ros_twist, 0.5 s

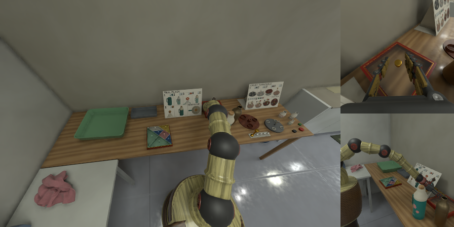R 823 -515 892, 50 -70 -52, -82 -58 0, 50. Base. Camera 55 170 1780, 64 -15 -75, -23 -97 0

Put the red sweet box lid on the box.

twist: {linear: {x: 0.017, y: -0.026, z: -0.074}, angular: {x: 0.00, y: 0.00, z: -0.02}}
gripper: {position: 0.050}
cmd_vel: {linear: {x: 0.000, y: 0.000}, angular: {z: 0.000}}
